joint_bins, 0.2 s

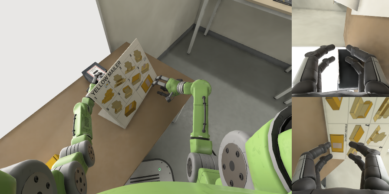R joints 15 -29 53 78 74 -91 -42, 529 -134 874, 54 59 -60, 34 50 80, 44, tips 18 -30 147, 18 30 146, -18 30 147, -18 -30 147. L joints 13 8 14 47 122 -47 -106, 687 180 809, 90 -42 -8, -8 2 -100, 27, tips 18 22 147, 18 -22 147, -18 -22 147, -18 22 146. Torso joints 701. Base. Camera 99 -9 1531, 49 -7 -87, -13 -99 0

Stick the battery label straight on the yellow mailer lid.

128 128 128 128 128 128 128 90 128 128 128 128 128 128 128 128 128 128 128 128 128 122 133 134 123 129 134 42 128 125 127 128 132 127 128 132 127 128 124 127 128 128 128 128
